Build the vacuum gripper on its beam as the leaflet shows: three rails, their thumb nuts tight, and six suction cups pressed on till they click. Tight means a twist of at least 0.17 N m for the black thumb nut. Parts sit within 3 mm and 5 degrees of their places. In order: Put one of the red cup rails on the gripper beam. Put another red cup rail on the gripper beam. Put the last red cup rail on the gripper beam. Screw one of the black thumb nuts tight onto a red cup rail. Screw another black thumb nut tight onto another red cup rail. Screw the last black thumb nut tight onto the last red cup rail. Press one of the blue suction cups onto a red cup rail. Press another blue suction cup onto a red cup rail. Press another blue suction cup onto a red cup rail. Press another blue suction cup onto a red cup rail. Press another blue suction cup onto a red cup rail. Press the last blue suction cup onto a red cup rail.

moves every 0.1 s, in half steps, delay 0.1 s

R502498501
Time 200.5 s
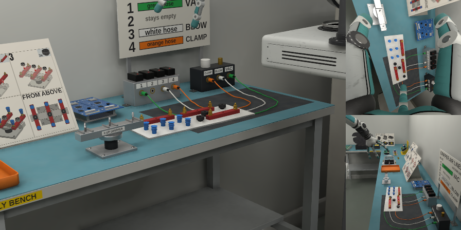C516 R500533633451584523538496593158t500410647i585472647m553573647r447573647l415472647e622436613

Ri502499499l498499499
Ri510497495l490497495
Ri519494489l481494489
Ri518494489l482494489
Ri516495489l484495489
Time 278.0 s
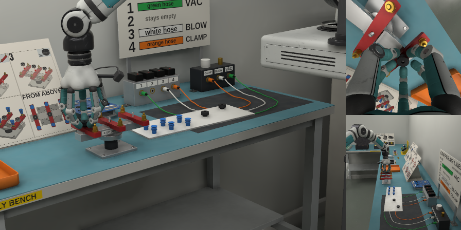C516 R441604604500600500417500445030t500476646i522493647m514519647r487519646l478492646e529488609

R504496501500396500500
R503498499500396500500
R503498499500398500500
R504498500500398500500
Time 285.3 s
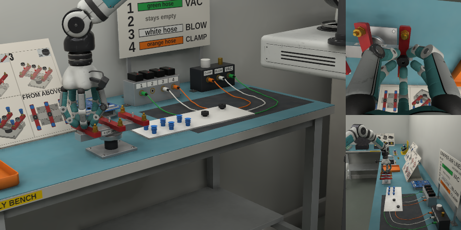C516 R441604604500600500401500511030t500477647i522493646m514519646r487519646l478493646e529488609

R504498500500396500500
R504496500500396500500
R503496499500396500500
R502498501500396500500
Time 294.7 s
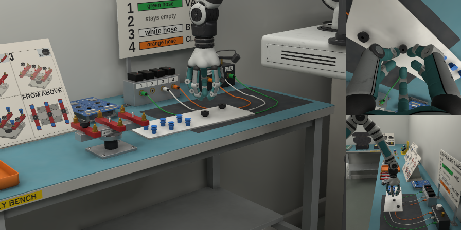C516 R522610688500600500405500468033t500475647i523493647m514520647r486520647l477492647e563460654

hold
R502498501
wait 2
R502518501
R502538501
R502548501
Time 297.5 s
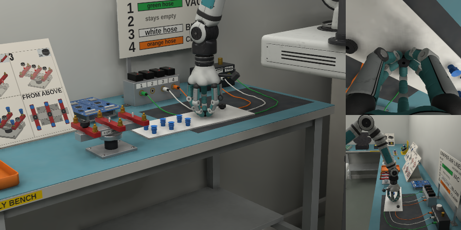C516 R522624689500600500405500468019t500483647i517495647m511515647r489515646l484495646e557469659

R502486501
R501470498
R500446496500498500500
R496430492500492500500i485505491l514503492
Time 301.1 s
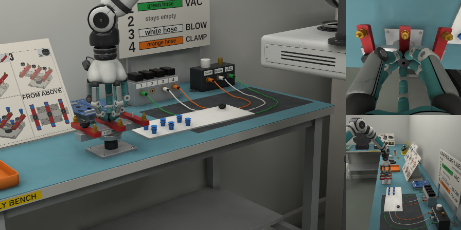C516 R456604616500600500597500475019t500483647i516495646m511515647r489515646l484495646e535476615

Rt500512494i484505491m488486490r511487491l515503492
Rt500513493i482505490m487485489r512485489l517503490
Rt500515492i480506488m486483487r513483488l519504489
R503500499500502500500
R503500499500516500500t500513493i482506490m487485489r512485489l517504490
R502500501500532500500i484505490r512486490l516503491
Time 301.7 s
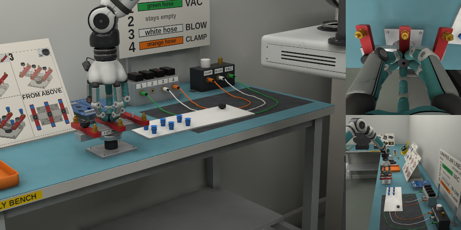C516 R456604616500600500597500474019t500484647i516495646m511515647r489515646l484495646e535476615

R502500501500550500500t500512494i484505491m488486490r511487491l515503492
R504500500499568502500t500511494i485504491m488487490l514503492
R504500500499586502500i485504492m489487491r511488492l514503493
R504500500500598500500
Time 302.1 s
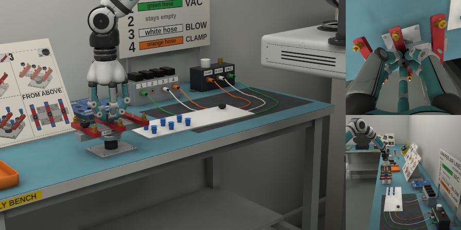C516 R456604616500600500581500441019t500483647i516495646m511515647r489515646l484495646e535476615

R504500500500604500500t500511495i486505493m489488492r510488492
R504500500500604500500l514502493
R504500500498604499500
R504500500498604499500
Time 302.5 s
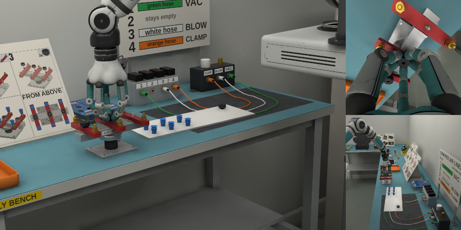C516 R456604616500600500527501404019t500483647i517495647m511515647r490515646l483495646e535476615

R504500500500604500500t500511494r510489492l513503493
R504500500500604500500
R504500500500606500500
R503500499500606500500
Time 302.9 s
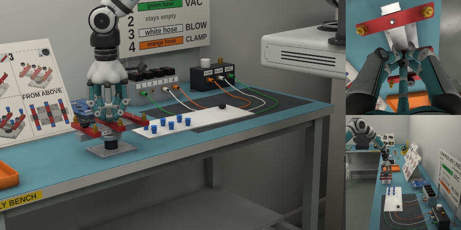C516 R456604616500600500442500418019t500483647i516495647m511515647r489515646l483495646e535476615

R503500497500604500500
R503500497500604500500
R503500499500604500500
R503500499499604502500
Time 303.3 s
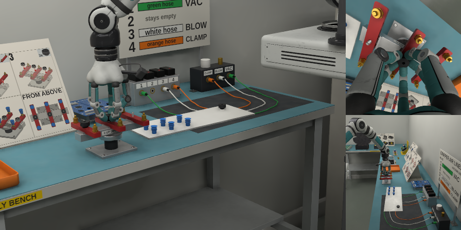C516 R456604616500600500401500485019t500483647i516495647m511515647r489515646l483495646e535476615

R503500499499604502500
R503500499500604500500
R503500499500604500500
R503500499500604500500
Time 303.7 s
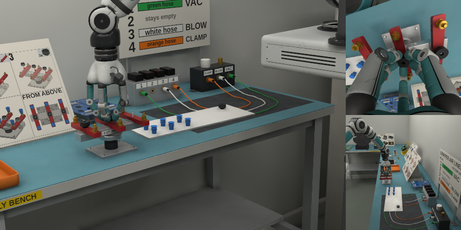C516 R456604615500600500420500560019t500483647i516495647m511515647r489515646l483495646e535476615

R503500499499604502500
R503500499499604502500
R503500499500606500500
R503500499500604500500
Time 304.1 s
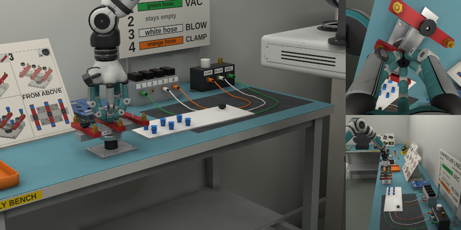C516 R456604615499600500486500599019t500483647i516495647m511515647r489515646l483495646e535476615

R503500499500604500500
R503500499500604500500
R502500501500604500500
R502500501499600502500
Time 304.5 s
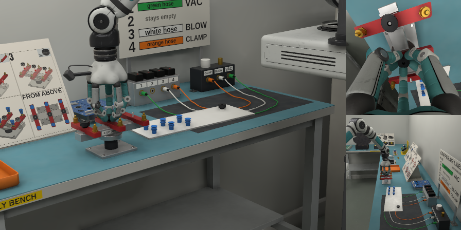C516 R456604615500600500561500579019t500483647i516495647m511515647r489515646l483495646e535476615

R503500499499582502500
R503500499500560500500
R503500499500534500500
hold
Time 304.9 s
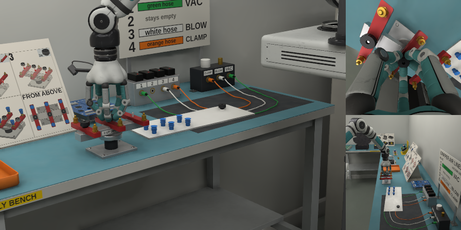C516 R456604616500600500596500528019t500483647i516495647m511515647r489515646l483495646e535476615

hold
R503500499500496500500t500507497i490503495m491491494r507491495l511501495
R503500499500490500500t500503499i496501498m497497498r503497498l504500498
R503500499500482500500t500499500i501500500m501500500r500501500l499500500
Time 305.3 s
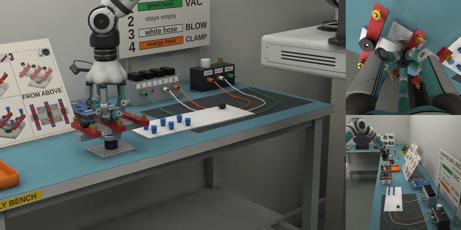C516 R456604616500600500597500523019t500483647i516495647m511515647r489515646l483495646e535476615

R503500499500474500500m501500500
R503500499500456500500i500499500m501500500r500501500l499500500
R504500500500436500500t500499500i500499500l499500500
R504498500500418500500t500497499i502498499m501502499r499502499l497499499
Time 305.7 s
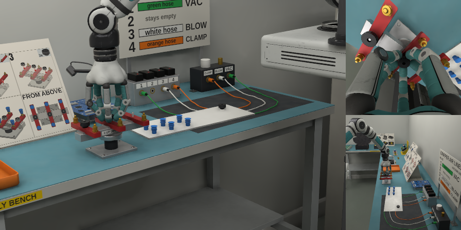C516 R456604615500600500590500545023t500482647i519496647m512517648r488517647l482494647e535476615

R504498500500404500500t500495500i505497499m503503499r498504499l495499500
R504496500500398500500r498503500l496499500
R504496501500396500500i503499500m501501499l498499500
R504498501500396500500t500499500m499500500r500499500l500499500
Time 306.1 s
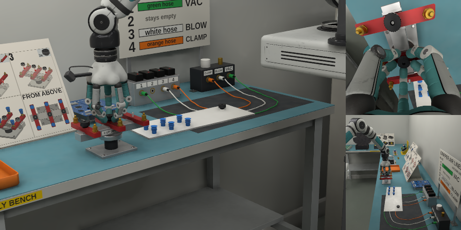C516 R456604615500600500540500592030t500478647i522493646m514519647r486520646l478493646e535476614

R504498501500396500500m499500500r500499500
R502498501500396500500
R503496499500398500500
R504498500500398500500
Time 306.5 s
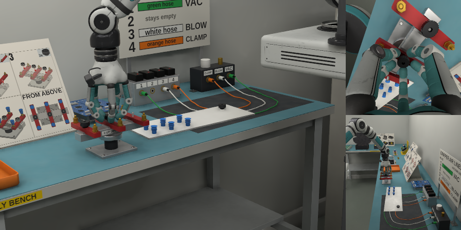C516 R456604616500600500461500592031t500477647i523493646m513520647r486519647l478493646e535476615

R504498500500396500500
R502498501500396500500
R502496501500396500500
R503496499500396500500
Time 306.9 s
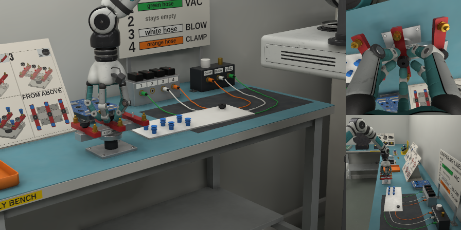C516 R456604615500600500411500546031t500477647i523493646m513520647r486519647l478492646e535476615

R503498499500398500500
R504498501500398500500
R504498501500396500500
R503496499502396501500
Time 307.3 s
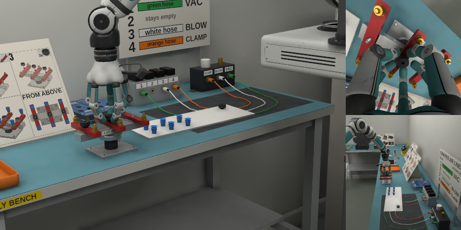C516 R456604615500600500409500460031t500477647i523493646m513520647r486519647l478492646e535476615

R503496499502396501500
R503498499500396500500
R504498501500398500500
R504498501500398500500
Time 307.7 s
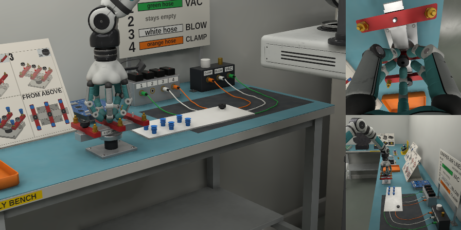C516 R456604615500600500466500406031t500477647i523493646m513520647r486519647l478492646e535476615

R503496499500396500500
R503496499500396500500
R503498499500398500500
R504498501499398502500
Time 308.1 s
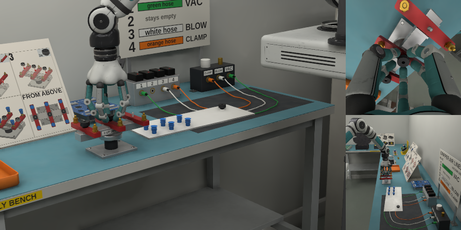C516 R456604615500600500543500410031t500477647i523493646m513520647r486519647l478492646e535476615

R504498501499400502500
R502496501500416500500
R503496499500440500500
R503498499500468500500
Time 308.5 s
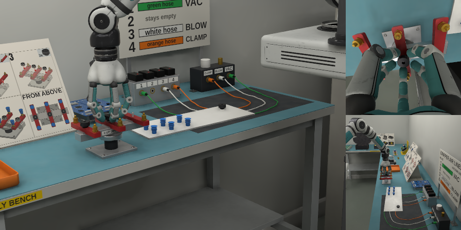C516 R456604616500600500592500461031t500477647i523493646m513520647r486519647l478492646e535476615

hold
hold
hold
R504498500500506500500t500504500i497501500m499497500r502497500l503501500
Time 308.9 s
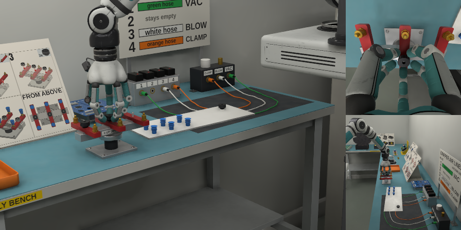C516 R456604615500600500597500475031t500477647i523493646m513520647r486519647l478492646e535476615

R504498500500514500500t500506500i496501500m498496500r503496500l504502500
R502496501499526502500i495501500m497496500r503496500l504502500
R502496501499538502500t500501500i495501500m497496500r503496500l504502500
R504498500500552500500i495502500m500499500r503496500l504501500
